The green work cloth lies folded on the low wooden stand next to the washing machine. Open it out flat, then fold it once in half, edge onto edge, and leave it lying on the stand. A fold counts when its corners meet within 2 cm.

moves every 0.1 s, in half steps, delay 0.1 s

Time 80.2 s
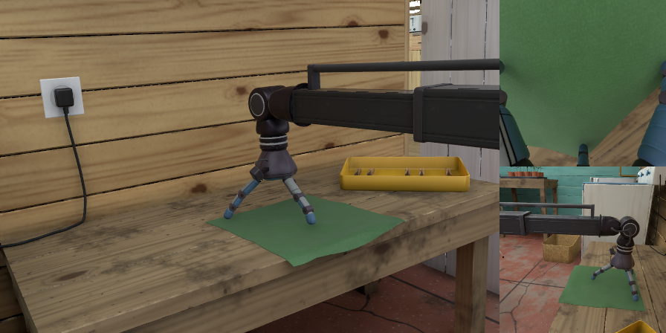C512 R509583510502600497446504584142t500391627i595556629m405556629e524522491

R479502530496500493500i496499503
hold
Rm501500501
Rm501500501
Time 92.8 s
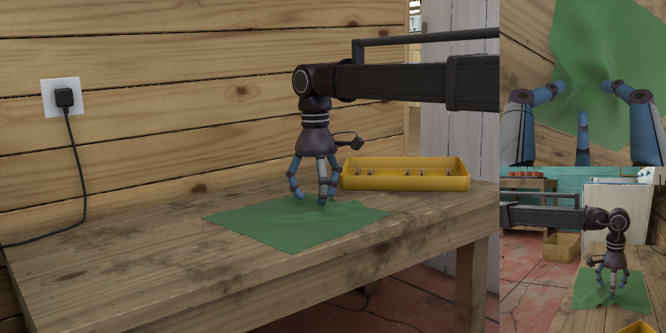C512 R531573513499600499419499442061t500461647i533519646m467519647e545512492

Ri497498501m503498501
Ri497498501m503498501
Ri497498501m504498501
Ri497498501
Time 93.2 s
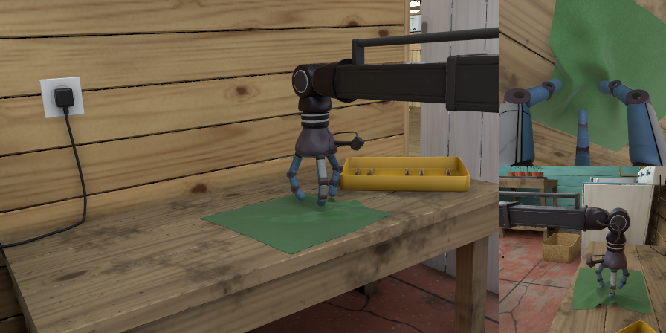C512 R531573513499600499419499442060t500456647i530518647m470517648e545512492

Ri496498501m504498501
Rm504498501
Ri496498501
Ri496498501m504498501
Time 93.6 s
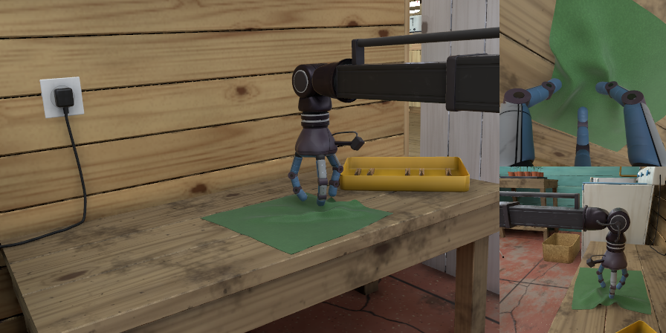C512 R531573513499600499419499442054t500455647i527515649m474515649e545512492

Rm504498501
Ri496498500m504497500
Ri495497500m506497499
Ri495497500m506496499
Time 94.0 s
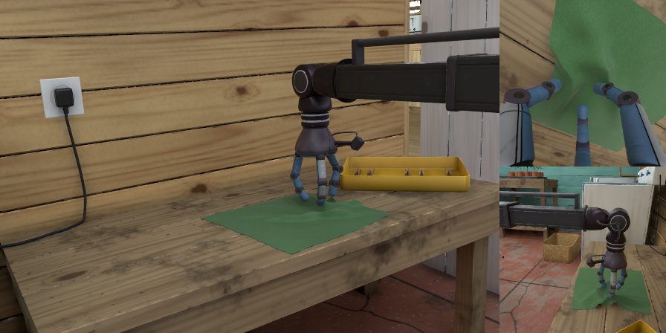C512 R531573513499600499419499442048t500455647i523513650m478513650e545512492

Ri495497499m506497499
Ri494496499m506496499
Ri494496498m506496498
Ri494497499m506496498
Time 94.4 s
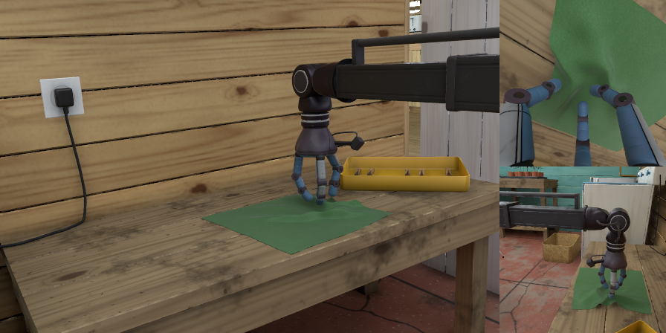C512 R531573513499600499419499442039t500455647i517510649m485509649e545512492

Ri494497498m505497498
Ri495497499
Ri497498499
hold
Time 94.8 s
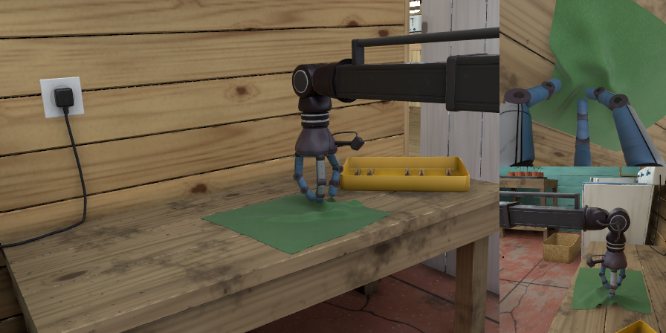C512 R531573513499600499419499442029t500455647i510506647m491505647e545512492

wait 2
R500504500
R500516500e500516500
R500528500e502530499
R500536500e502536499
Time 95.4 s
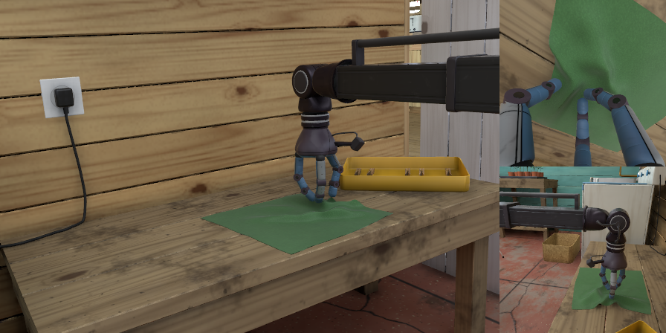C512 R531574513499600499419499442027t500455647i509505647m491505647e545512492

R500528500e502528499
hold
hold
hold
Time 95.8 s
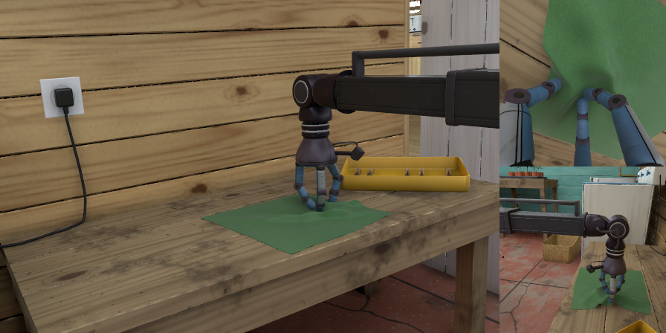C512 R531579513499600499419499442027t500455647i509505647m491505647e545517492

hold
hold
hold
R500502500
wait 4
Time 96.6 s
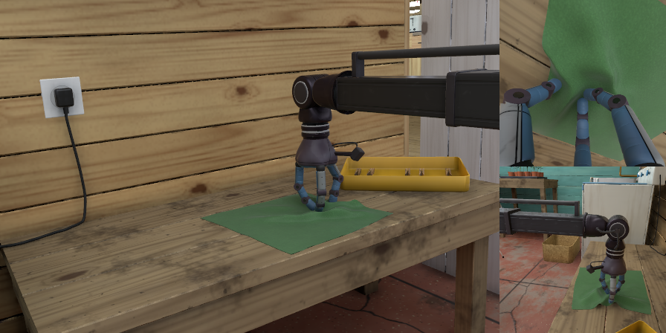C512 R531579513499600499419499442027t500455647i509505647m491505646e545518492

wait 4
Rt500509500
Rt500504502
Rt500508501
Rt500511499
Rt500512498
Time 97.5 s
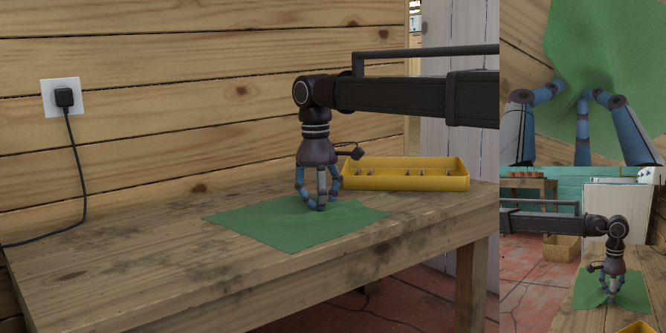C512 R532579513500600500419500442024t500460648i509505647m491505646e545518492

Rt500511498
Rt500510498
Rt500509498
Rt500509499
